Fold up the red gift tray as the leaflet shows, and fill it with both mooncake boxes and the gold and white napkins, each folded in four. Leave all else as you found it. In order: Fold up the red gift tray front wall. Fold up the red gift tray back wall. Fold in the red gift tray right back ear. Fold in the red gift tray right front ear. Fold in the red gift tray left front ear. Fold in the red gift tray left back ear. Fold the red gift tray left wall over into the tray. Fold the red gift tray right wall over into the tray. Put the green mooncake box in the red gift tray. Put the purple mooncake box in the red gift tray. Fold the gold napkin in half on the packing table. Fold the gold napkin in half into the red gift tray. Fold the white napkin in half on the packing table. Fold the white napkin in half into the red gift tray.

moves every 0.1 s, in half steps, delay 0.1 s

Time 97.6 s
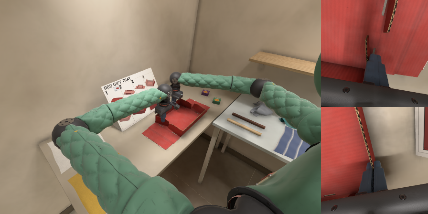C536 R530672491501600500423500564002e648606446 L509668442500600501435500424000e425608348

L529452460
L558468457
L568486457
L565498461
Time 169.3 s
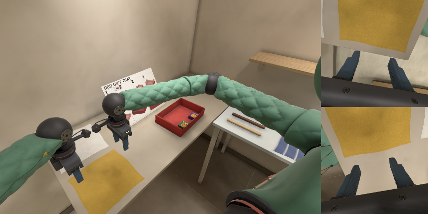C536 R461644369500600500426500567056e571594431 L427643332500600500573500432055e401589209

L504496500
hold
hold
L504496500
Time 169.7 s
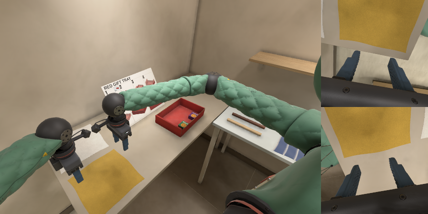C536 R461644369500600500426500567056e571594431 L427643332500600500573500432055e401589209

R506498500 L506494500
hold
hold
hold
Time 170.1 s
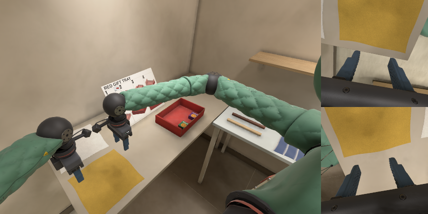C536 R462644369500600500426500567056e572594431 L428643333500600500573500432055e401589210

R496540498e487522491 L502540498
R492584497e487546489 L502584496
R494608498e491560489 L502608496
R500602500e493558489 L502604500
